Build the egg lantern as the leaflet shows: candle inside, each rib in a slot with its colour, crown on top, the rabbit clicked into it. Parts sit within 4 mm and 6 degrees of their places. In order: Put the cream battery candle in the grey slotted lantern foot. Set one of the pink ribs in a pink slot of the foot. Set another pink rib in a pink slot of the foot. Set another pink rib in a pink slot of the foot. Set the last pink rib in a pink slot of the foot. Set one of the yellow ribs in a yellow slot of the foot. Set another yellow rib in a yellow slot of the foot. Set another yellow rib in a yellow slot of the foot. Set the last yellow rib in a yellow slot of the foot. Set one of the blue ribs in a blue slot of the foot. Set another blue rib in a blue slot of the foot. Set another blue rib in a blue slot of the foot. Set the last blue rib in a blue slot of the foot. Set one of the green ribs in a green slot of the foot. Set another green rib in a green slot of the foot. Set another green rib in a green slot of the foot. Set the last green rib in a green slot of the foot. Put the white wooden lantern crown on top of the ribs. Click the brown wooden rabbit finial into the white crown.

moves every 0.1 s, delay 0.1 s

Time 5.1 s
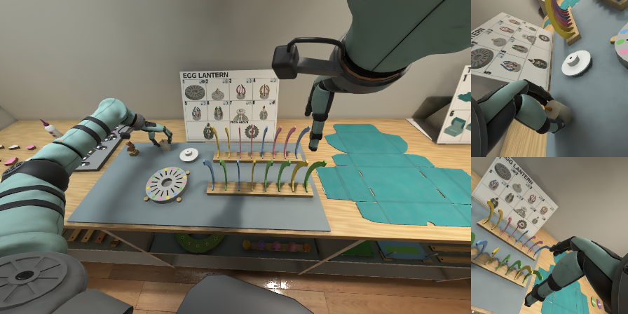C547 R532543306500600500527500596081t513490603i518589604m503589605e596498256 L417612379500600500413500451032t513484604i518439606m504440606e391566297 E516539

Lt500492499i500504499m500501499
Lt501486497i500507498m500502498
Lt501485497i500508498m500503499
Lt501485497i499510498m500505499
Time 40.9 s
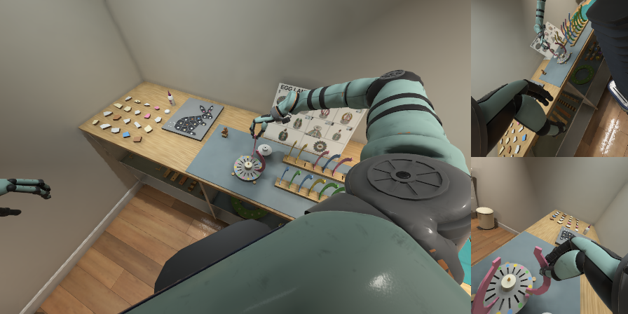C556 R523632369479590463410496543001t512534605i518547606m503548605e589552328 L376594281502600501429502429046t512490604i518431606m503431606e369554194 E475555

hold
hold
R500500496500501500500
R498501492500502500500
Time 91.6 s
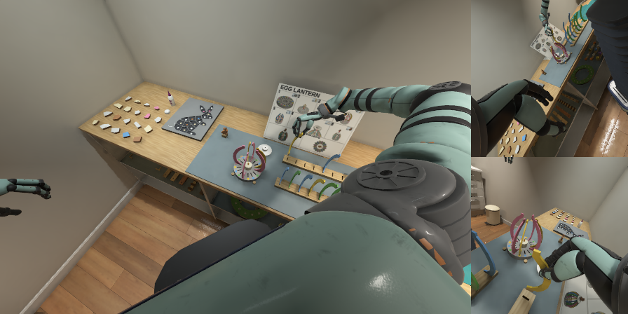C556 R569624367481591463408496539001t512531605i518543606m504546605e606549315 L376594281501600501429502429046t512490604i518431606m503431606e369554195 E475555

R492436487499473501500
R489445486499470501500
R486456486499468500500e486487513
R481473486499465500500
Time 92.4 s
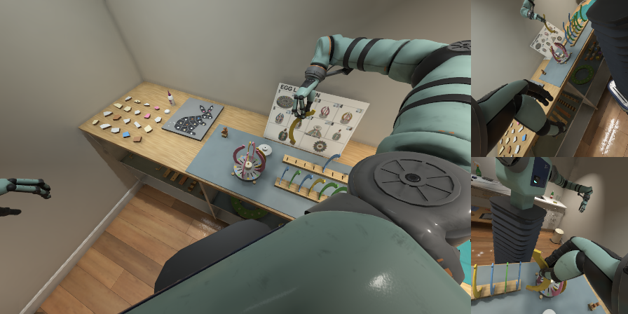C556 R558591356519591463415496448001t512531605i518543606m504546605e597537322 L376594281501600501429502429046t512490604i518431606m503431606e369554195 E475555

R475498483499461500500
R475499483500461500500
R476499484500461500500
R477498484500461500500
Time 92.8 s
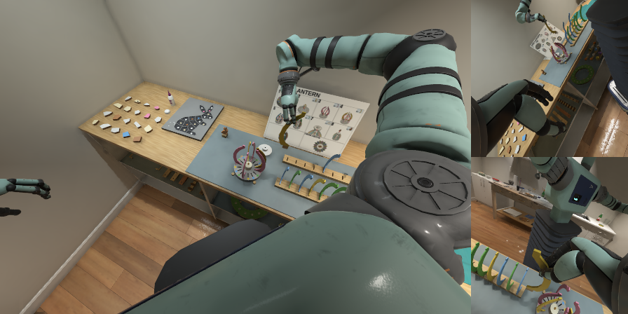C556 R546591349538591483467496406001t512531605i518543606m504546605e582534331 L376594281501600501429502429046t512490604i518431606m503431606e369554194 E475555

R478498483500462500500
R478498483500462500500
R478499484500462500500
R479499484500462500500
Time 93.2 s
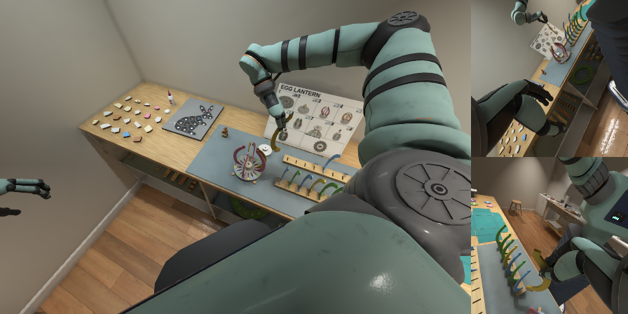C556 R537591343542591505519496402001t512531605i518543606m504546605e573530334 L376594281501600501429502429046t512490604i518431606m503431606e370554194 E475555

R480499484500462500500
R480498484500462500500
R480498484500462500500
R481499485500462500500
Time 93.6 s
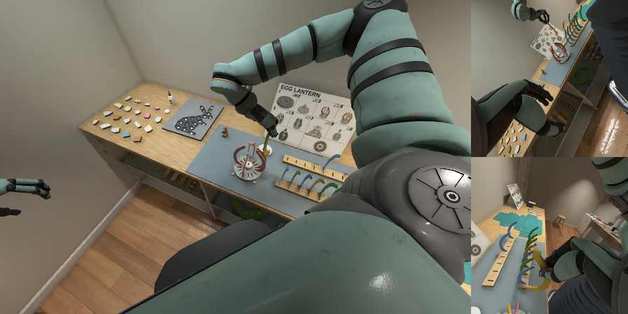C556 R527591338532590528571496430001t512531605i518543606m504546605e560524336 L376594281502600501429502429046t512490604i518431606m503431606e370554194 E475555

R482500486499463500500
R484507488499467500500
R487517491500473501500
R493533496500484501500
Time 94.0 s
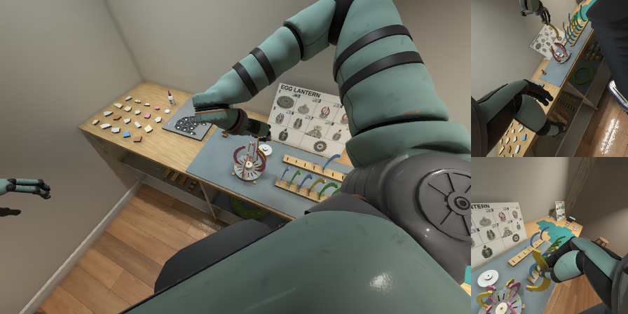C556 R518592332513590541598495479001t512531605i518543606m504546605e548519335 L376594281502600501429502429046t512490604i518431606m503431606e370554195 E475555

R499548501499493500500
R501556504
R502556504500500501500
R502549502e495543504
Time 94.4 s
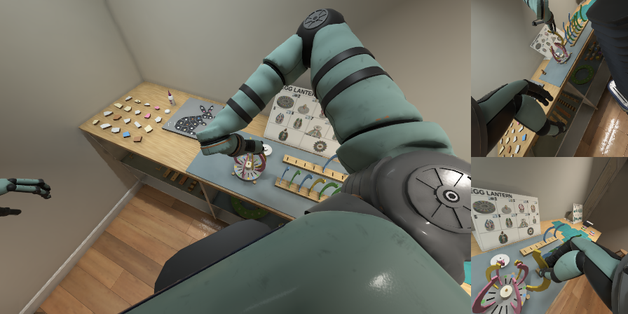C556 R515612332507591542600495495001t512531605i518543606m504546605e540532338 L376594281502600501429502429046t512490604i518431606m503431606e370554195 E475555

R502540501e496535501
R502526501e498522500
R502513500
R502506500
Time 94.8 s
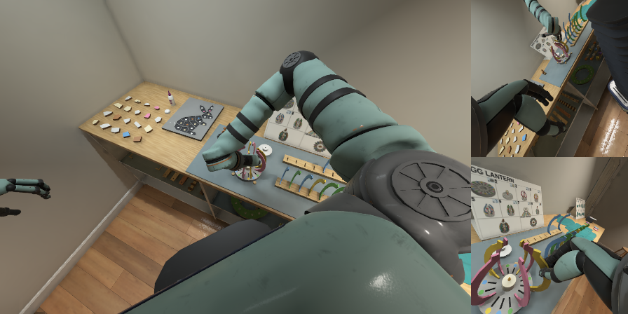C556 R515631333506591542600495495001t512531605i518543606m504546605e538547339 L376594281502600501429502429046t512490604i518431606m503431606e370554194 E475555

R502501500
hold
hold
hold
hold
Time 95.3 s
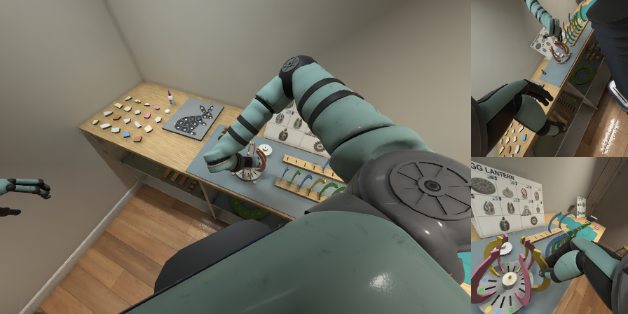C556 R515632333506591542600496495001t512531605i518543606m504546605e538549339 L376594281502600501429502429046t512490604i518431606m503431606e370554195 E475555

hold
R503498500
hold
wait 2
R502501503500503502500
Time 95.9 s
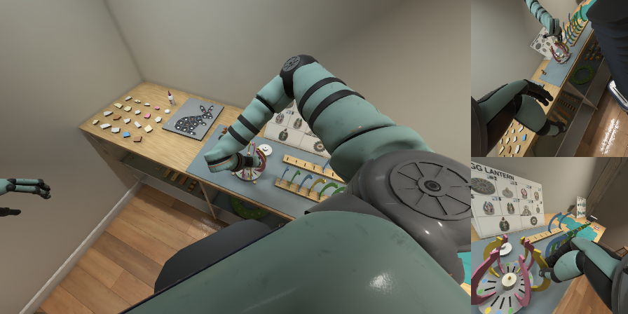C556 R516632333506591542600496495001t512531605i518543606m504546605e538548339 L376594281502600501429502429046t512490604i518431606m503431606e370554195 E475555

R504502507500506504500
R505503508500506505500
R504503507500506506500
R504501505500505504500
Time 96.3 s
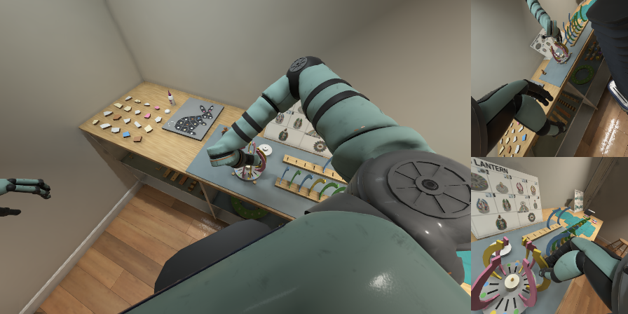C556 R517634337503591541599503485001t512531605i518543606m504546605e544550339 L376594281502600501429502429046t512490604i518431606m503431606e370554195 E475555

R503500503500503502500
R501500501
R501500500
hold
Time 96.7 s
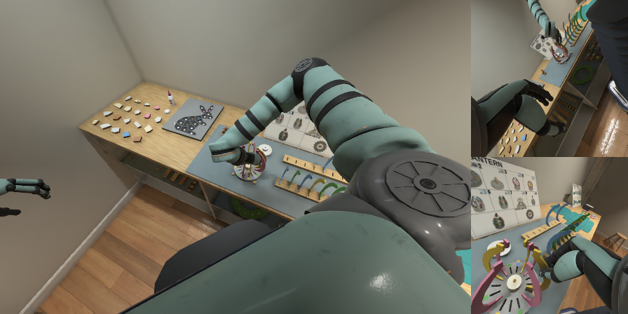C556 R517634338503591541598504483001t512531605i518543606m504546605e545550340 L376594281502600501429502429046t512490604i518431606m503431606e370554195 E475555

hold
R502500499
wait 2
R501499500
hold
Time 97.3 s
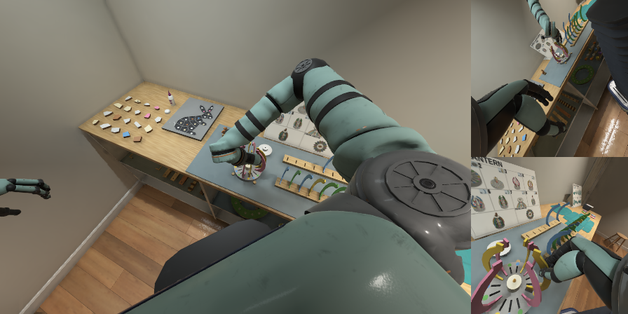C556 R517635338503591541598504483001t512531605i518543606m504546605e545551340 L376594281502600501429502429046t512490604i518431606m503431606e370554195 E475555

hold
R500499499
R499499499
R500500500
R501501500
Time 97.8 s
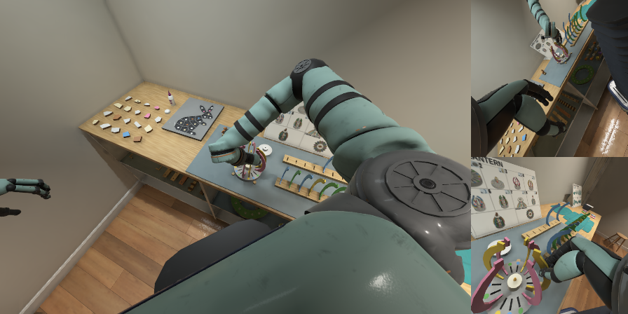C556 R516635338503591541598504483001t512531605i518543606m504546605e545551339 L376594281502600501429502429046t512490604i518431606m503431606e370554195 E475555

R501502500
R501503499
R502502499
hold
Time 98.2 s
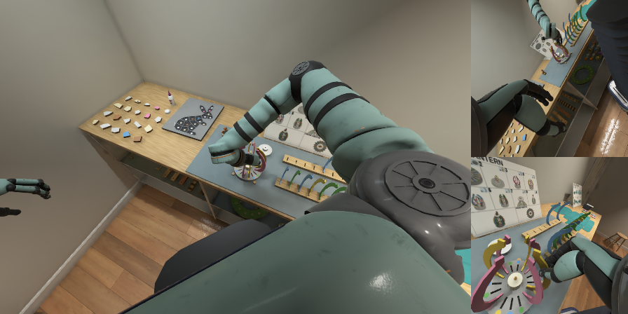C556 R516636338503591541598504483001t512531605i518543606m504546605e544552339 L376594281502600501429502429046t512490604i518431606m503431606e370554195 E475555

hold
hold
R501502499
R501505500t501504499m500499500
R501505500t500501500
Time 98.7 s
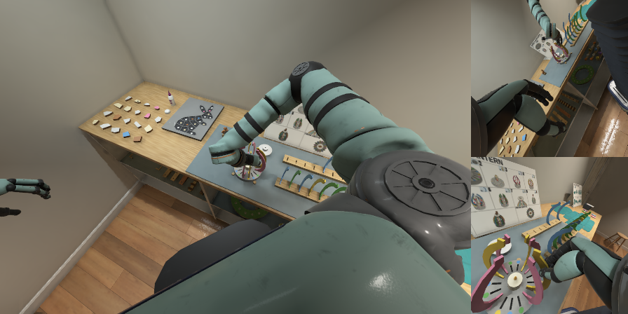C556 R516637338503591541598504483001t512531605i518543606m504546605e544552339 L376594281502600501429502429046t512490604i518431606m503431606e370554195 E475555

R501504499t500499500m500501500
R502502499t500499500i500502501m500502500
Rt500499500i500503501m500503500
R501499500t500498500i500504501m500503500
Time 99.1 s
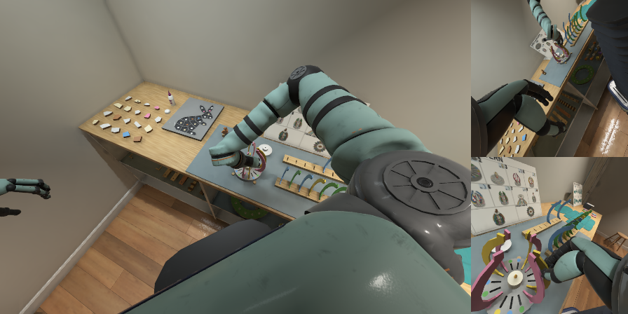C556 R516639338503591541598504483003t512529605i518543606m504547605e544554339 L376594281502600501429502429046t512490604i518431606m503431606e370554195 E475555

R500498499t500497500i500505501m500503500
R500495497t501498500i500506500m500501500
R501490495t501501500i500509501
R501478490t501502499i500505499
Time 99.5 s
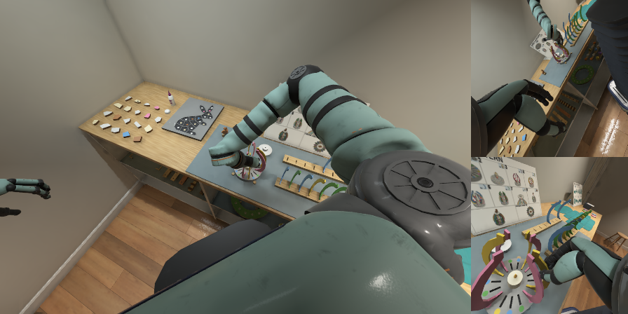C556 R516639337503591541598504483008t512527605i517545606m504550605e544554339 L376594281502600501429502429046t512490604i518431606m503431606e370554195 E475555

R502467485
R511463484497501500500t500497499i500506498m500504500
R522465485492502501500t500496500i500505499
R540477491486504501500
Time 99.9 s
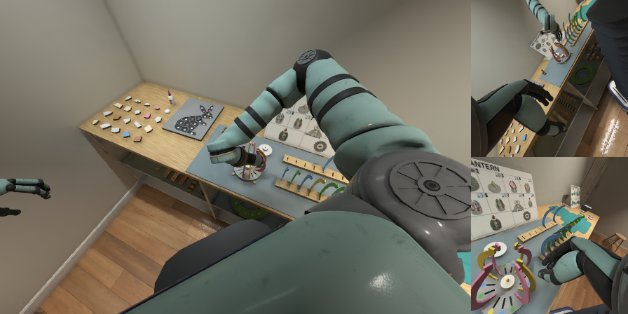C556 R518626332503592540598505483009t513528604i517550605m504550605e547545340 L376594281502600501429502429046t512490604i518431606m503431606e370554195 E475555

R558491498481505501500
R567498502478505503500
R568500502477506503500
R567500501478506503500
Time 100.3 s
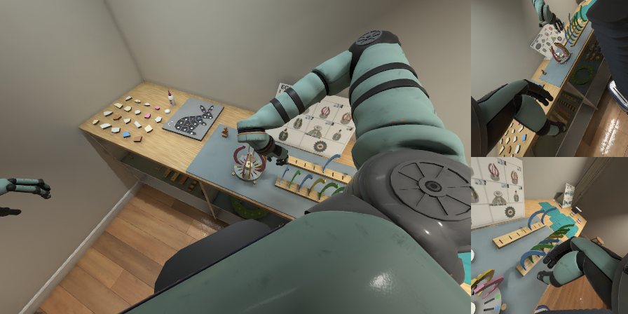C556 R540621329501599514597503476016t513525604i517554605m504554605e575536335 L376594281502600501429502429046t512490604i518431606m503431606e370554195 E475555

R567500501478506504500
R567500501478507504500
R565501500479507504500
R555507498482505504500
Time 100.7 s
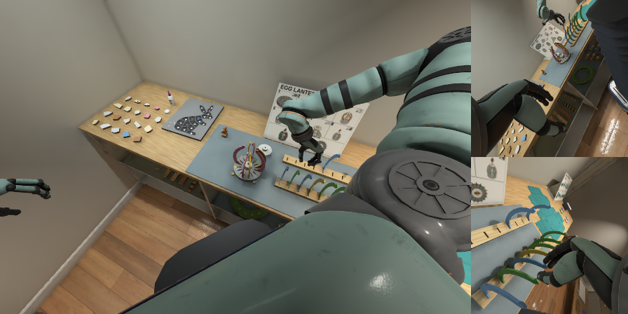C556 R569621329493598480594499466016t513525604i517554605m504554605e598531320 L376594281502600501429502429046t512490604i518431606m503431606e369554195 E475555

R541516495486504503500
R522526490492502501500
R505532486
R497530485500500500500
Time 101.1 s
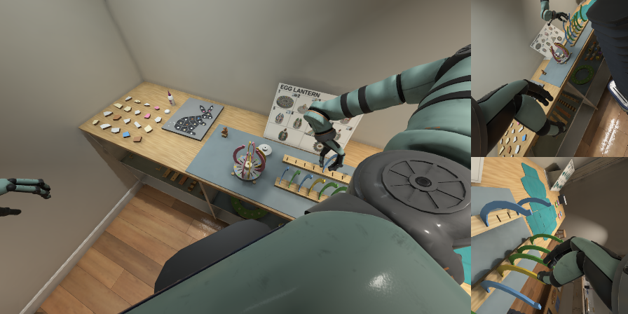C556 R586629326486590460592496460016t513525604i517554605m504554605e603534316 L376594281501600501429502429046t512490604i518431606m503431606e369554195 E475555

R496523487t500503500i500498500m500497500
R497514491t500505500i500496500m500495500
R499506495t500505500m500495500
R500502498t500505500i500496500m500495500
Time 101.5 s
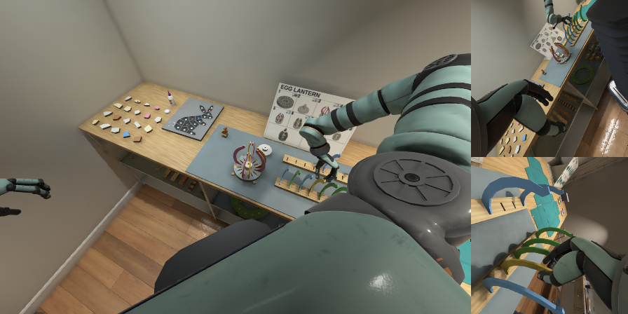C556 R585640321486590459592496460012t513527605i517552605m504551605e601541319 L376594281502600501429502429046t512490604i518431606m503431606e369554195 E475555

R501501499t500505500i500496500m500495500
Rt500505500i500496500m500495500
R500499499t500505500i500495500m500495500
Rt500500499i500495500m500500499
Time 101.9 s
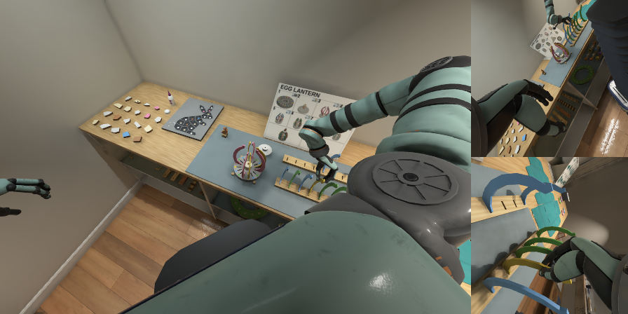C556 R585641320486590459592496460002t513532605i517547605m504546606e600541320 L376594281501600501429502429046t512490604i518431606m503431606e369554195 E475555

Rt500503499i500498500m500498499
Rt501505498i500499499m500498499
R501495499i500500499
R501489499
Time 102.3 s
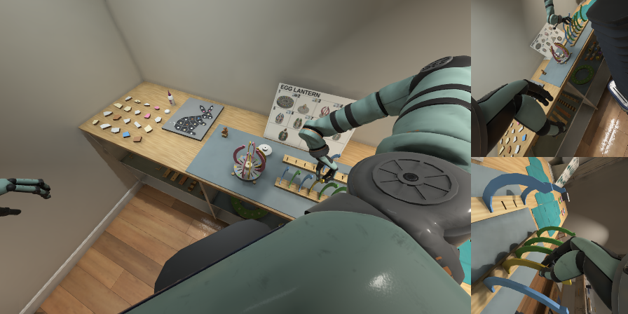C556 R585641320486590459592496460001t513532605i517546606m503545606e601541320 L376594281502600501429502429046t512490604i518431606m503431606e369554195 E475555

R500476499t500505499
R500463499500499500500
R500451499500494500500
R499443499500488500500
